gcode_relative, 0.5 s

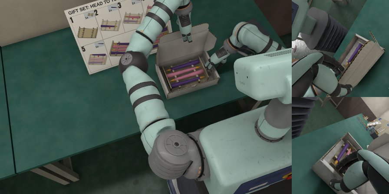R 425 -109 58, 0 0 -100, 2 100 0, 25, tips 12 21 104, 17 58 105, 4 58 105. L 524 4 234, 36 -22 -91, 93 -1 37, 35, tips 13 -15 104, 18 -63 105, 4 -63 105. Base. Camera -75 312 1065, 42 -9 -90, -32 -95 -5

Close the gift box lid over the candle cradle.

T1 G91 G1 X-0.3 Y0.3 Z-5.4
T2 G91 G1 X-0.1 Y0.5 Z-10.7 A0.0 B0.0 C0.0 S35.6
